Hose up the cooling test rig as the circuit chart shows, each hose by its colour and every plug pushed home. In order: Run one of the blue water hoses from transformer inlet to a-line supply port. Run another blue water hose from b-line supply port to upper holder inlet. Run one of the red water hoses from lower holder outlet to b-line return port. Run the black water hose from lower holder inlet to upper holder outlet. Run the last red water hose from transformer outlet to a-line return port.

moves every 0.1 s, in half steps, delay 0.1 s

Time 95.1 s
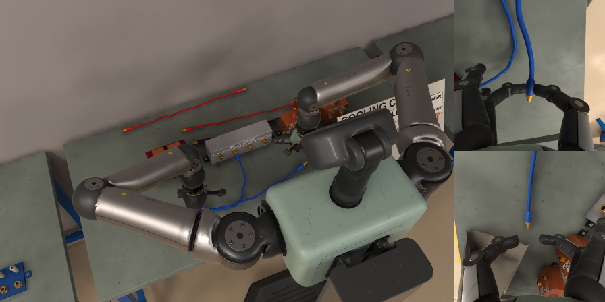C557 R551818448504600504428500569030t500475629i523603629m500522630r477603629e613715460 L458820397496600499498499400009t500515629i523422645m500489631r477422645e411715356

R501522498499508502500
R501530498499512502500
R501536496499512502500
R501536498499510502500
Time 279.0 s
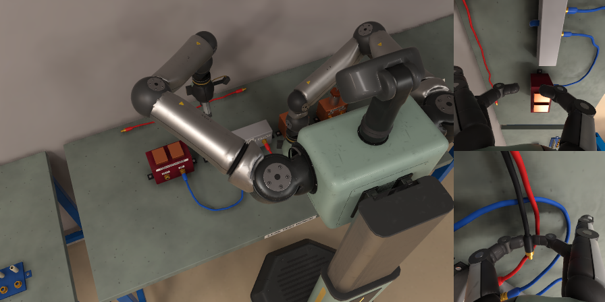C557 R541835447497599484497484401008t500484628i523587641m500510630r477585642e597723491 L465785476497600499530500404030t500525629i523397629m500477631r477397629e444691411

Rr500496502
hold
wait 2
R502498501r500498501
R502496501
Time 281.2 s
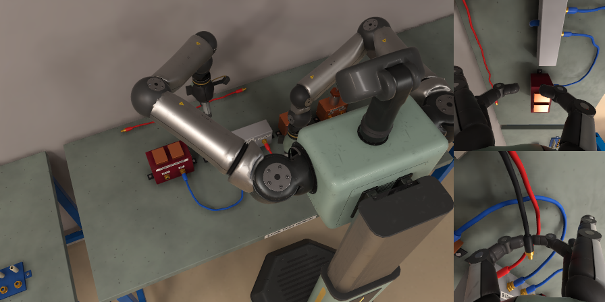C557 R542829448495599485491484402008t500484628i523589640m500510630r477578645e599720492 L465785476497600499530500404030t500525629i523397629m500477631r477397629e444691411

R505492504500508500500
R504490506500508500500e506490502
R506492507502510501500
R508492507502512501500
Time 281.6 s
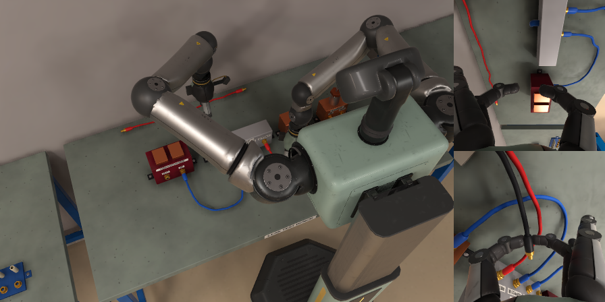C557 R542828450494599485484485402008t500484628i523589640m500510630r477578645e601719493 L465785476497600499530500404030t500525629i523397629m500477631r477397629e444691411

R510492508500514500500
R508492512500514500500
R508494512500514500500
R508494514500516500500
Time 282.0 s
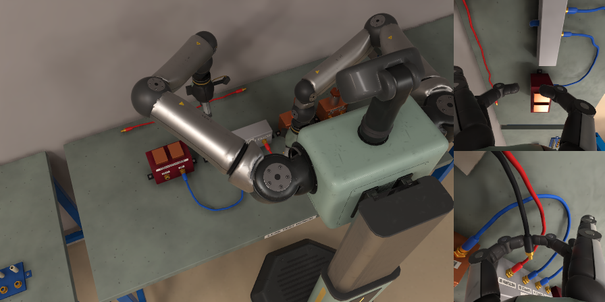C557 R543826452492599486474485405008t500484628i523589640m500510630r477578645e604718494 L465785476497600499530500404030t500525629i523397629m500477631r477397629e444691411

R510494514500518500500
R510494514500518500500
R508494514500516500500
R508496512500516500500
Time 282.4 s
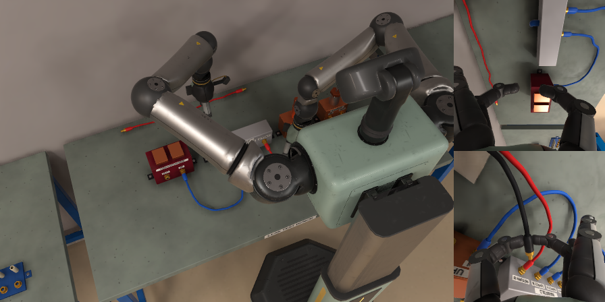C557 R545825455491599487462485409008t500484628i523589640m500510630r477578645e608718495 L465785476497600499530500404030t500525629i523397629m500477631r477397629e444691411

R510498512500518500500
R512498513500518500500
R514498514500518500500
R516500515500518500500
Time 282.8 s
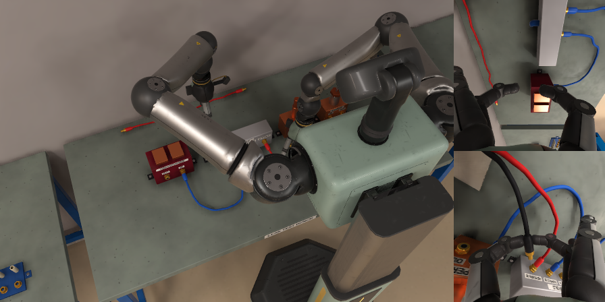C557 R546825459489599488450485415008t500484628i523589640m500510630r477578645e612718495 L465785476497600499530500404030t500525629i523397629m500477631r477397629e444691411

R516498515500518500500
R517498517500520500500e523496502
R517498517502522501500
R517498517502522501500
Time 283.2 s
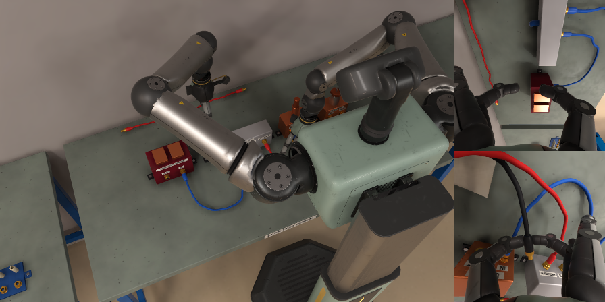C557 R550825463488599490438485423008t500484628i523589640m500510630r477578645e617718496 L465785476497600499530500404030t500525629i523397629m500477631r477397629e444690411

R520498516500520500500
R520498516500520500500
R520500516500522500500
R521500517500522500500
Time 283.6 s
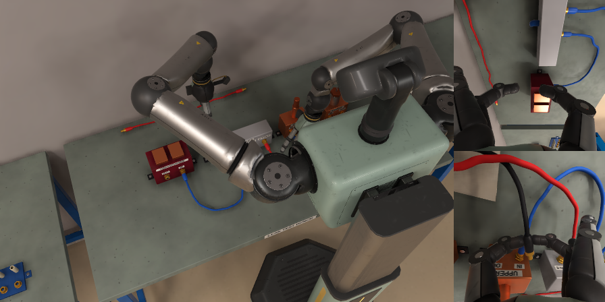C557 R553825466486599493426485434008t500484628i523589640m500510630r477578645e623719496 L465785476497600499530500404030t500525629i523397629m500477631r477397629e444690411

R523500517500524500500
R523504517500526500500
R523506517500526500500
R522508515500522500500e524502499
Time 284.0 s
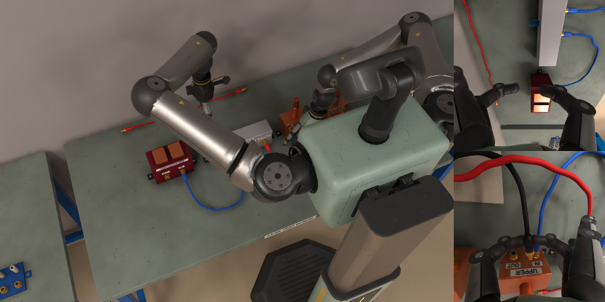C557 R558826471485599495415485450008t500484628i523589640m500510630r477578645e630720496 L465785476497600499530500404030t500525629i523397629m500477631r477397629e444690411

R517508513500518500500
R512508509502512501500
R507510503500506500500
hold
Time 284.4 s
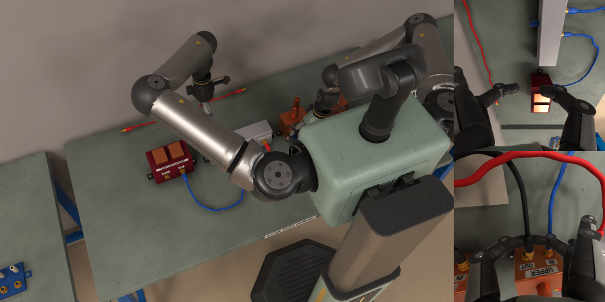C557 R561828473484599497410485460008t500484628i523589640m500510630r477578645e634721495 L465785476497600499530500404030t500525629i523397629m500477631r477397629e444690411

hold
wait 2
R503502497
R503508497500502500500
R503510497
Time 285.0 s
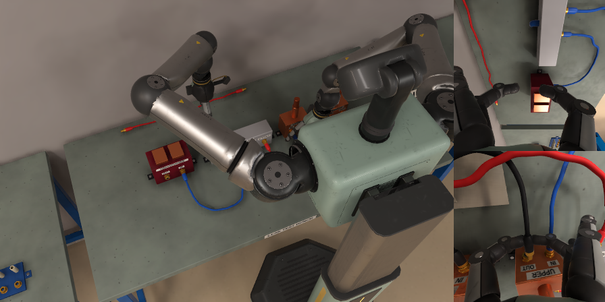C557 R561829473485599497409485461008t500484628i523589640m500510630r477578645e634721495 L465785476497600499530500404030t500525629i523397629m500477631r477397629e444690411

R503510499
R501510498
R501512496
R503510497502502501500
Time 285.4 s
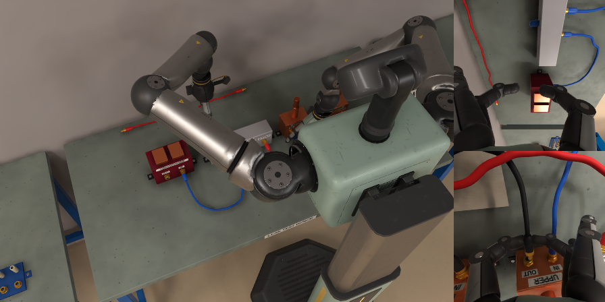C557 R561831473485599497409485461008t500484628i523589640m500510630r477578645e634723495 L465785476497600499530500404030t500525629i523397629m500477631r477397629e444690411

R503510497
R503510497
R501512496
R501512496
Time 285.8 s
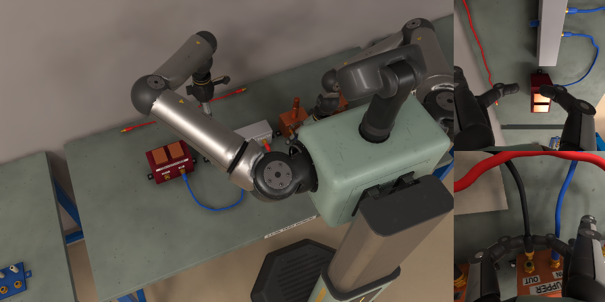C557 R561834473484599498409485462008t500484628i523589640m500510630r477578645e634725495 L465785476497600499530500404030t500525629i523397629m500477631r477397629e444690411

R502510494
R502510494500502500500
R504514495
R504516495
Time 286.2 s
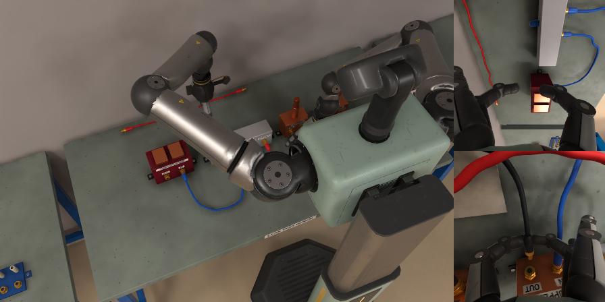C557 R561837472484599498408485463008t500484628i523589640m500510630r477578645e633727495 L465785476497600499530500404030t500525629i523397629m500477631r477397629e444690411

R502516494500500500500
R503516493
R503518493500500500500
R503518493
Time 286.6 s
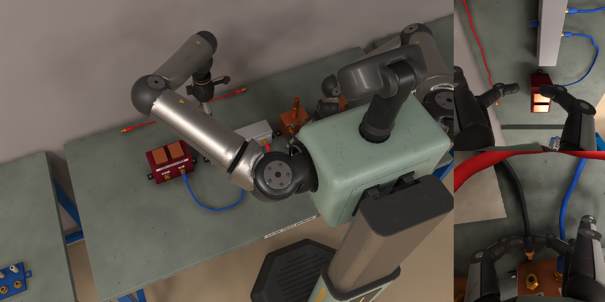C557 R562840472484599498408484464008t500484628i523589640m500510630r477578645e634730494 L465785476497600499530500404030t500525629i523397629m500477631r477397629e444690411

R503522493
R502528490
R503534486498502499500e486520497
R504540484
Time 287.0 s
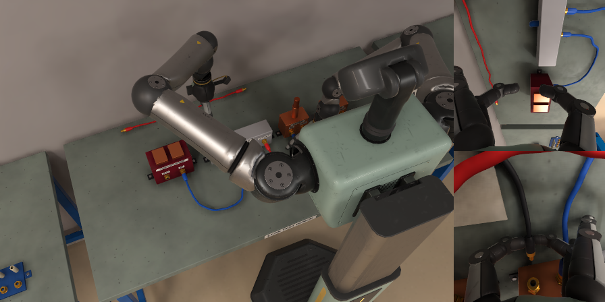C557 R562841472484599499408485463007t500487625i523589640m500511631r477580645e633731494 L466785476497600499530500404030t500525629i523397629m500477631r477397629e444690411

R503546482
R504554478
R500500500500500500500t500510499
hold
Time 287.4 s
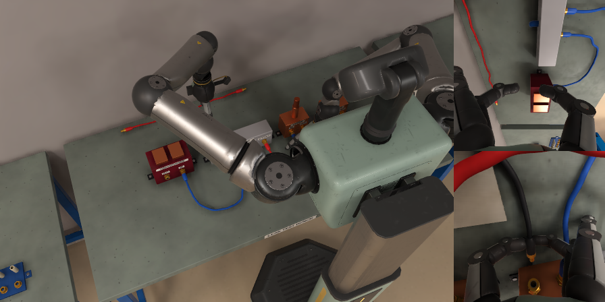C557 R562841472483599500408485464006t500487622i523589640m500511629r477581644e633731494 L466785476497600499530500404030t500525629i523397629m500477631r477397629e444690412

hold
L501496496
hold
R500502500
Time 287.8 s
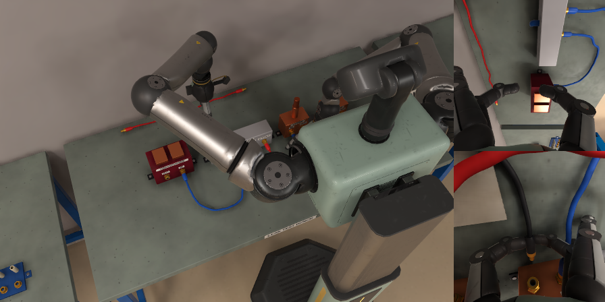C557 R562841472483599500408484464006t500488625i523589640m500512631r477579645e634730494 L465785476497600499530500404030t500525629i523397629m500477631r477397629e444690411

hold
R500500500
R500496500
R500490500
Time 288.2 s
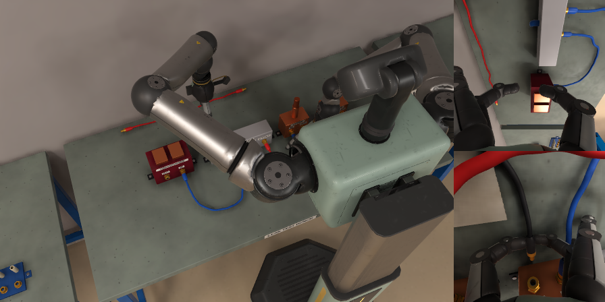C557 R562841472483599499408484464006t500488625i523589640m500512631r477579645e634730494 L465785476497600499530500404030t500525629i523397629m500477631r477397629e444690411

R500482500
R501478503499500497500
R500478506499502497500m500477483
R500480504496504499500
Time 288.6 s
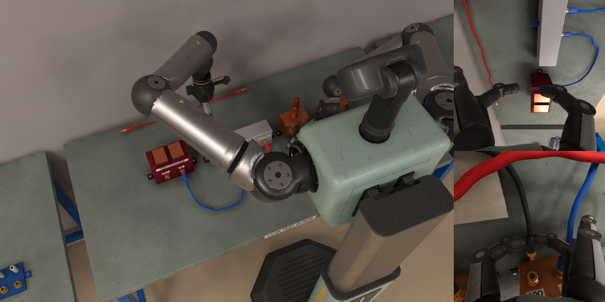C557 R562838472484599499408485464006t500488625i523589640m500512632r477578645e634728495 L465785476497600499530500404030t500525629i523397629m500477631r477397629e444690411

R502482505496506499500
R502486507498506499500
hold
hold
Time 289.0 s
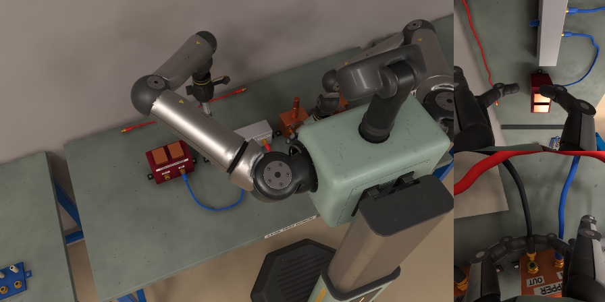C557 R562834474485599498407485467006t500488625i523589640m500512632r477578645e635726495 L465785476497600499530500404030t500525629i523397629m500477631r477397629e444690411

hold
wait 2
R501498503
R500498506
R498498510e495492502
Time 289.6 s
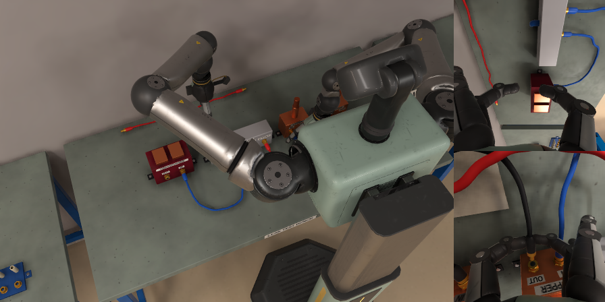C557 R562834474485599498407485468006t500488625i523589640m500512632r477578645e635726495 L465785476497600499530500404030t500525629i523397629m500477631r477397629e444690411

R498498510
R498498510
R497498507
R498498506
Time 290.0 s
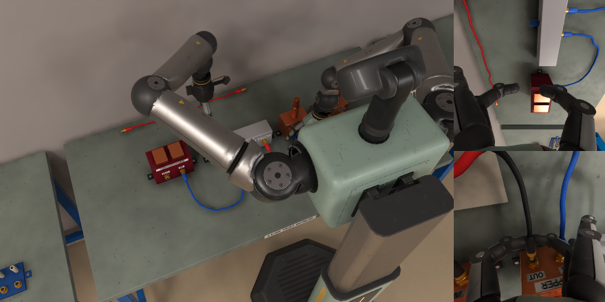C557 R561834477485599498407485468006t500488625i523589640m500512632r477578645e634725495 L465785476497600499530500404030t500525629i523397629m500477631r477397629e444690411

R499498504
R500498504
R500500504
R500500506
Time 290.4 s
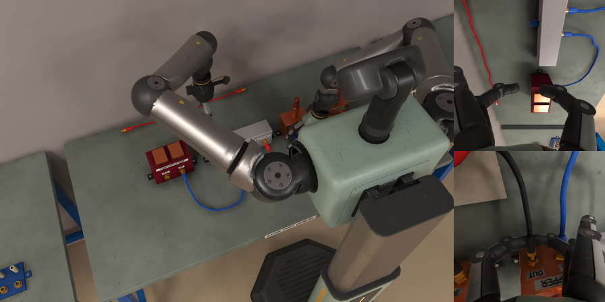C557 R561834478485599498407485468006t500488625i523589640m500512632r477578645e634725495 L465785476497600499530500404030t500525629i523397629m500477631r477397629e444690411

R499498508
R499498508
R498498510
R499498508
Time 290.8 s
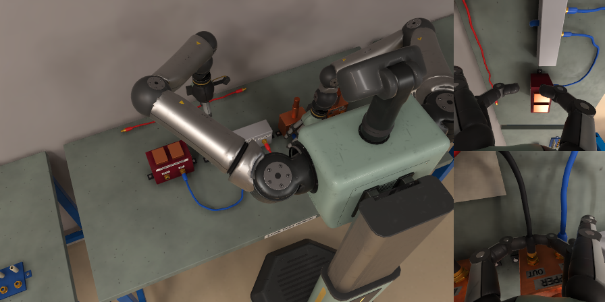C557 R560834479485599497407485467006t500488625i523589640m500512632r477578645e634725495 L465785476497600499530500404030t500525629i523397629m500477631r477397629e444690411

R498498510
R498498512
R496496516
R495496518
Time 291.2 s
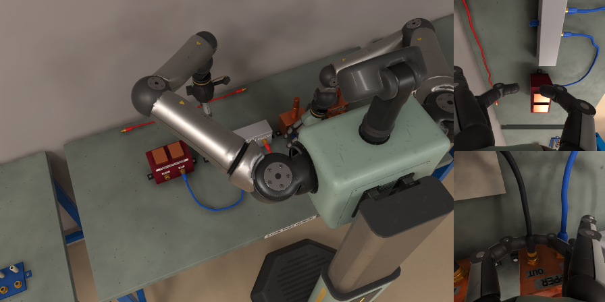C557 R560834479485599497407485467006t500488625i523589640m500512632r477578645e633725495 L465785476497600499530500404030t500525629i523397629m500477631r477397629e444690411

R495496519
R495496519
R495496519
R495496519
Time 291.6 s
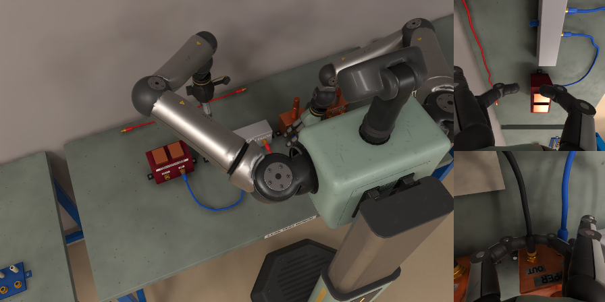C557 R560834481485599497407485467006t500488625i523589640m500512632r477578645e633725495 L465785476497600499530500404030t500525629i523397629m500477631r477397629e444690411

R502498501500500500500
R503498499
R502498501500502500500
hold
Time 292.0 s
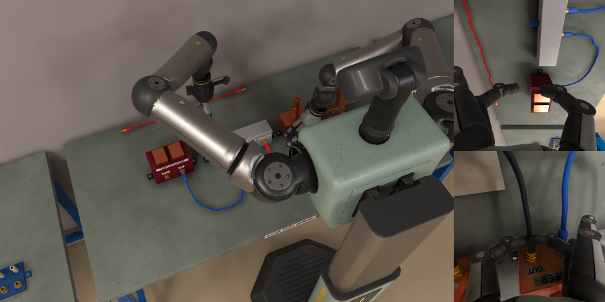C557 R560834481485599497407485467006t500488625i523589640m500512632r477578645e633725495 L465786476497600499530500404030t500525629i523397629m500477631r477397629e444690411

hold
hold
R502498501
R504498500
R505498498
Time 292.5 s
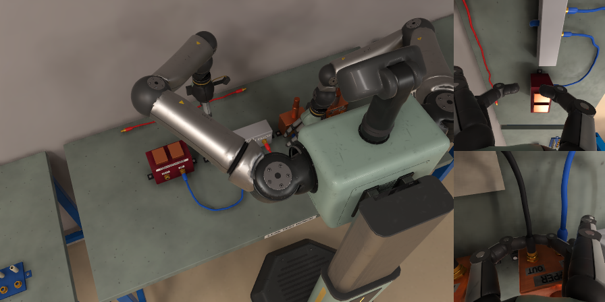C557 R560834481485599497407485467006t500488625i523589640m500512632r477578645e633725495 L465785476497600499530500404030t500525629i523397629m500477631r477397629e444690411

R506500496
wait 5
R507500494
hold
hold
R507498494
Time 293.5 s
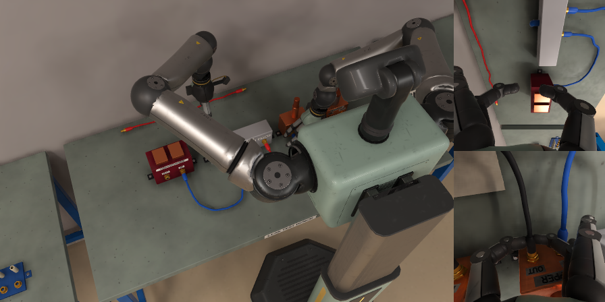C557 R560834480485599498407485468006t500488625i523589640m500512632r477578645e634725495 L465786476497600499530500404030t500525629i523397629m500477631r477397629e444690411

hold
hold
hold
R503498499
hold
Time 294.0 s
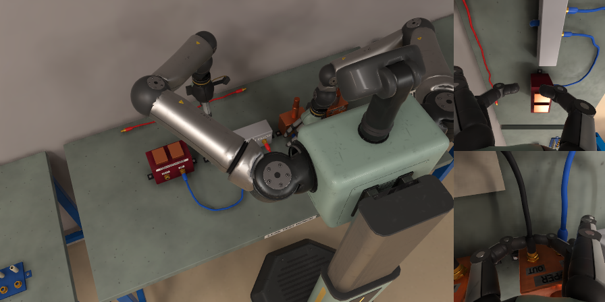C557 R560834480485599498407485468006t500488625i523589640m500512632r477578645e634725495 L465785476497600499530500404030t500525629i523397629m500477631r477397629e444690411

hold
hold
R503498499
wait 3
Rt500507497m500482489
Rt500502499m500494497
Rt500499500m500499500
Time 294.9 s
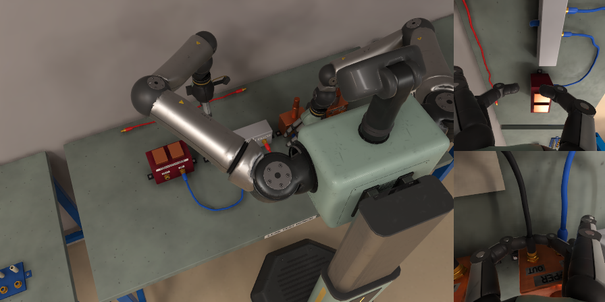C557 R560834480485599497407485468006t500488625i523589640m500512632r477578645e634725495 L465785476497600499530500404030t500525629i523397629m500477631r477397629e444690411

Rm500500499
Rt500499500m500500499
R501500498t500499500m500500499
Rt500496500m500502499
Rt500493501i500505496m500505498r500509495
Rt500492502i500509493m500505498r500514492
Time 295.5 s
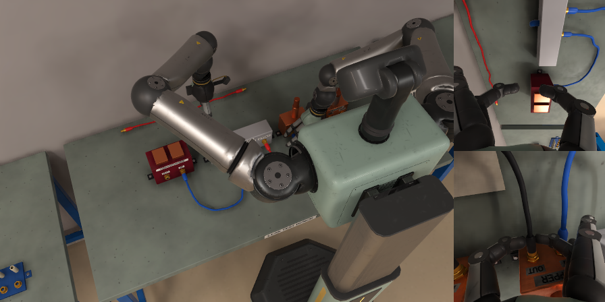C557 R560834481485599498407485468013t500485626i523589640m500516632r477578645e634725495 L465785476497600499530500404030t500525629i523397629m500477631r477397629e444690411

Rt500495503i500508494m500503499r500517489
Rt500498502m500502500r500513491
Rt500501501i500511491r500512491
Rt500501501
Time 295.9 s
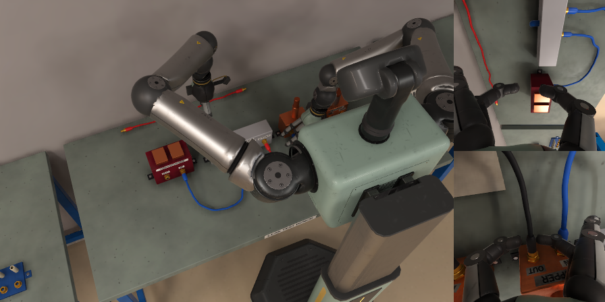C557 R560834481485599498407485468021t500479628i523594637m500518630r477595635e634725495 L465785476497600499530500404030t500525629i523397629m500477631r477397629e444690411

Ri500507494
Rr500502498
hold
Ri500502498r500501499
hold
hold
Rm500502501
R499498497
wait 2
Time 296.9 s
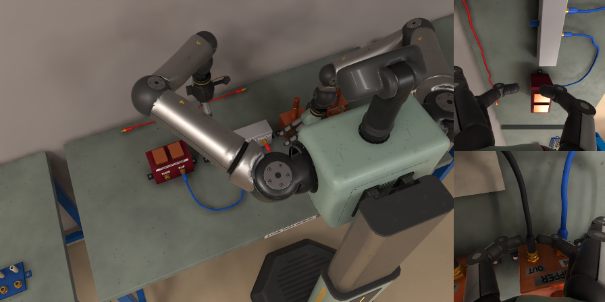C557 R560834480485599497407485468020t500480629i523601631m500518630r477603629e634725495 L465785476497600499530500404030t500525629i523397629m500477631r477397629e444690411

hold
R501498492
R502494488
R506486485500498500500
R505478487m500502501
R504468491501498498500m500500501
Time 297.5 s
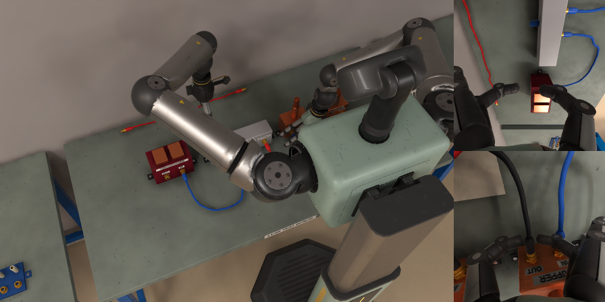C557 R560833479485599497407485467021t500480629i523601631m500519631r477603629e634725495 L465785476497600499530500404030t500525629i523397629m500477631r477397629e444690411

R501460492501500496500m500499500
R500444494502502494500
R501430496502504490500m500499499
R503416499502506488500e478438502
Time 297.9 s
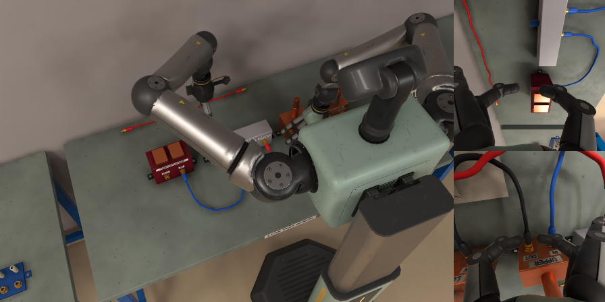C557 R560824477487599498406487467021t500480629i523601631m500519631r477603629e634719496 L465785476497600499530500404030t500525629i523397629m500477631r477397629e444690411

R504408501502508488500
R505402504501514487500e482428495
R506402507500518489500e481410488
R505424508499520491500e485414484
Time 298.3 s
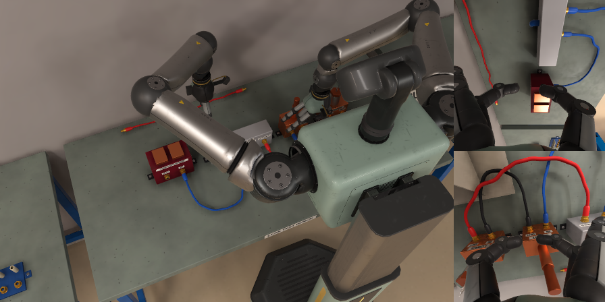C557 R561804478496600500404496474021t500480629i523601631m500518631r477603629e630705495 L465785476497600499530500404030t500525629i523397629m500477631r477397629e444690411

R507444509498522493500e494432483
R510460512499524497500
R512466519500526500500
R512472524500530500500
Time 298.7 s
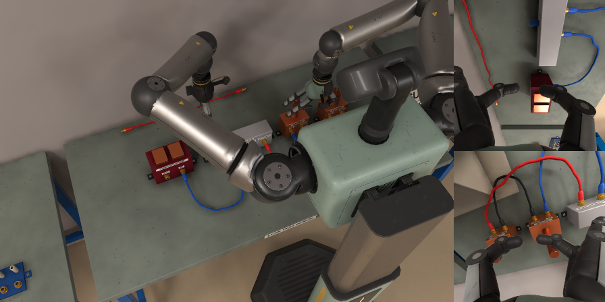C557 R563790480500600500400500491021t500480629i523601631m500518631r477603629e630690492 L465785476497600499530500404030t500525629i523397629m500477631r477397629e444690411

R515474529500532500500e517486496
R516476532500534500500e516478491
R515478534500536500500e515474489
R516484532500536500500
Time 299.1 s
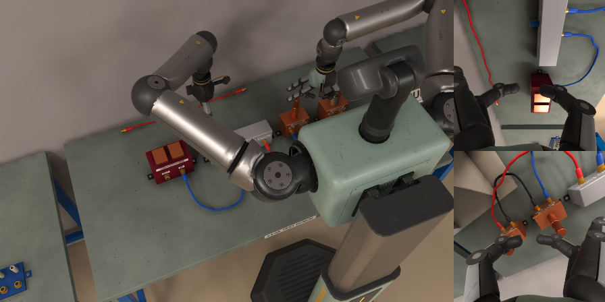C557 R565785487500600500401500515021t500480629i523601631m500518631r477603629e634686490 L465785476497600499530500404030t500525629i523397629m500477631r477397629e444690411

R517486534500536500500
R517490534500534500500
R516492536500534500500e511500500
R515496538502534501500
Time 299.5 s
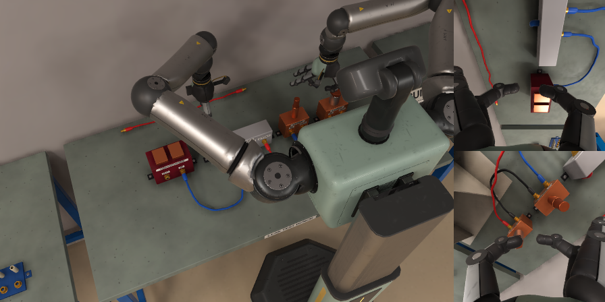C557 R569782495500600500409500541021t500480629i523601631m500518631r477603629e638685489 L465785476497600499530500404030t500525629i523397629m500477631r477397629e444690411

R517498539502534501500
R518500537500532500500
R515500540500532500500
R514500542500532500500
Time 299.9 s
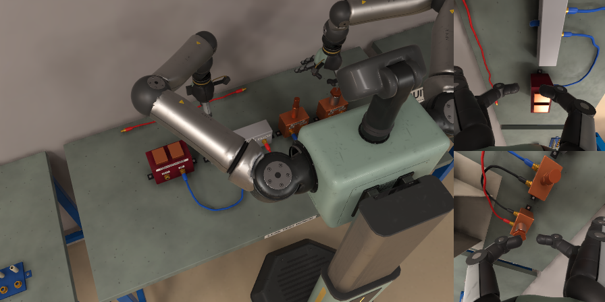C557 R572781504500600500423500563021t500480629i523601631m500518631r477603629e641686489 L465785476497600499530500404030t500525629i523397629m500477631r477397629e444690411

R511500543500532500500
R511500543502532501500e493504502
R511500543502530501500
R509498538500526500500
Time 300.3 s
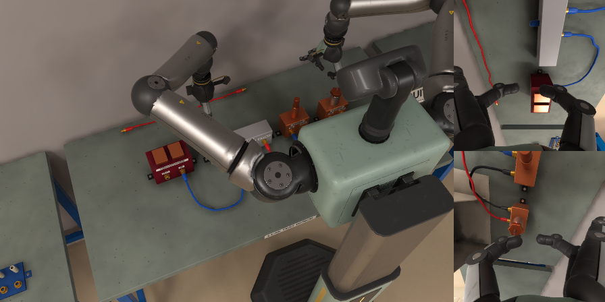C557 R575782514500600500441500581021t500480629i523601631m500518631r477603629e641687490 L465785476497600499530500404030t500525629i523397629m500477631r477397629e444690411

R509502533500524500500
R507502526502518501500
R507500520502514501500
R506498513500510500500
